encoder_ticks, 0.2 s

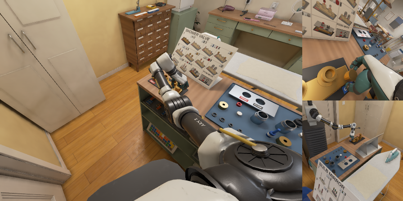R joints 49 12 44 -27 -107 109, 522 -449 67, 0 0 -100, -56 -83 0, 47, tips 14 16 124, 24 77 125, 6 79 125, -10 41 59, -22 41 54. Torso joints 405. Base. Head -25 50. Camera 68 -37 642, 57 -27 -77, -42 -91 0
2605,2186,2546,1746,831,3293,47,14,16,124,24,77,125,6,79,125,-10,41,59,-22,41,54,405,0,0,2048,1763,2617

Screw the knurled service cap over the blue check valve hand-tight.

2491,2193,2743,1732,895,3058,46,15,16,124,24,77,125,6,77,125,-10,41,65,-21,40,58,405,0,0,2048,1764,2617
